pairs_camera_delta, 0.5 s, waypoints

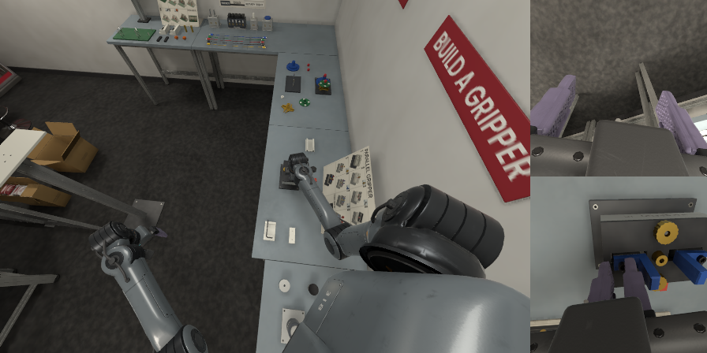R 148 2 978, 2 33 94, -8 -94 33, 16. L -440 266 688, 0 45 89, 64 -69 35, 94. Base. Camera 1851, 0 -45 -89

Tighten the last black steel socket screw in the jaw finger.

R: position x=+0 y=-1 z=+6 rotation rx=-0.7 ry=-16.3 rz=-45.8 grip=-16 | L: position x=+0 y=+0 z=+0 | base forward=+0 left=+0 turn_left=+0.0
